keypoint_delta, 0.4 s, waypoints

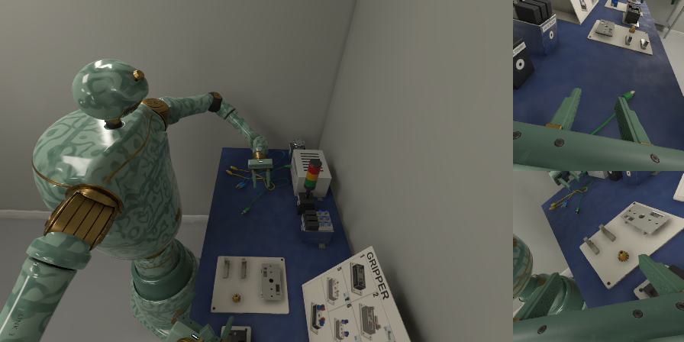R -100 708 229, 24 50 83, 88 24 -40, 110. L 50 751 755, 8 47 -88, -100 3 -7, 49. Base. Camera 835, 2 66 75, 100 -3 0

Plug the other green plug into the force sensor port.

R500500500 L508490437415522557406523495 B500500500
